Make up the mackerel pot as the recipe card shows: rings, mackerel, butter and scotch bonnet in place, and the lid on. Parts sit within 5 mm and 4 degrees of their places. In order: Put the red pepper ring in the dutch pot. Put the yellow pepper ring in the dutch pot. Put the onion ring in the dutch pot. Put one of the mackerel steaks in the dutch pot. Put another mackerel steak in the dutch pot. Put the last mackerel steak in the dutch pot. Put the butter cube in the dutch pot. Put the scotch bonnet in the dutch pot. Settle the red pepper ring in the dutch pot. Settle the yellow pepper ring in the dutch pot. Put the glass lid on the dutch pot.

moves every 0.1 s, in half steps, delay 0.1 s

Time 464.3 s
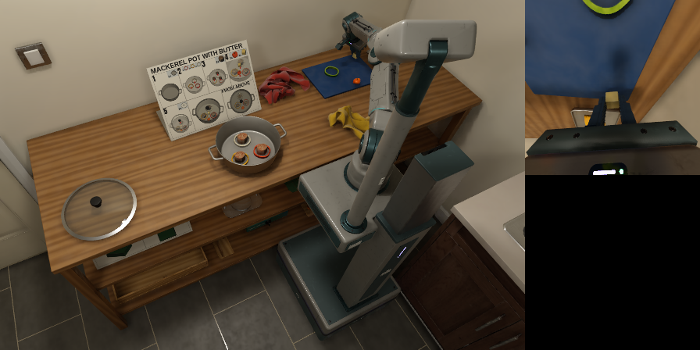C554 R627787645534590529436499577022e623715544

R483430457500504500500e522424472
R473432442500510500500
R465440428498516501500
R454450420498522501500
R449458418498526501500
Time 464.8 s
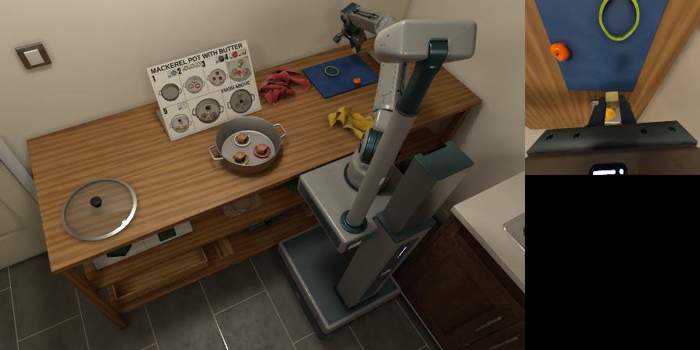C554 R620772631536589526443498582022e627698537

R446468415498528501500
R442474412497530499500e480448470
R439480414497532499500
R438484416498534501500
R438484418498534501500
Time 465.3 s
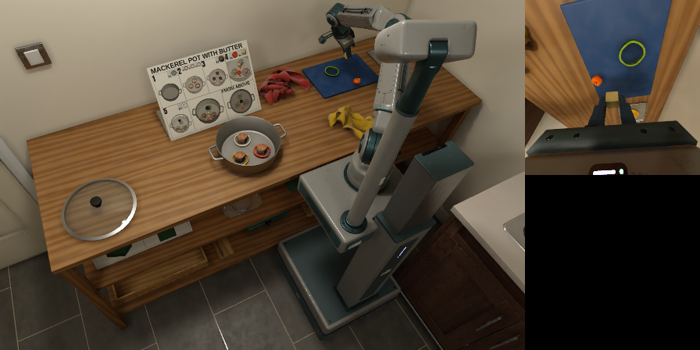C554 R605764608542590516467499594022e621681528

R438484416500536500500
R434488418500536500500e469476481
R431490417498538501500
R434490418498538501500
R435490420498538501500
